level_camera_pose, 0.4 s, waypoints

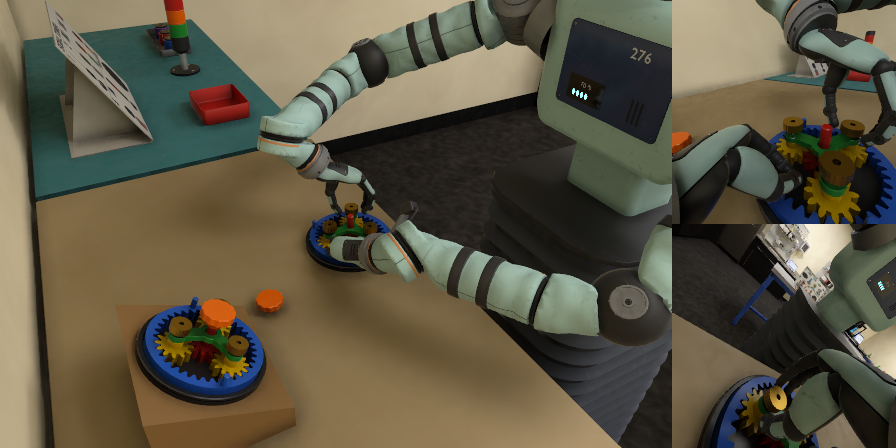R 28 567 817, 14 99 1, 99 -14 5, 35, tips 13 15 104, 18 63 105, 3 63 105. L 24 606 732, 8 73 68, 99 1 -13, 0, tips 17 -34 103, 14 -43 103, 5 -36 57. Base. Camera 620, 0 60 80, 100 0 0
R507642454514599501599486505035t500500500i500500500m500500500 L506652433508573568599501487000t500500500i500500500m500500500 B500500500

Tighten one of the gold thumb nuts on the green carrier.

R507641455514599501599486505035i500499500m500499500 L506654433510573568599500485000t497493497i501505498m500499498
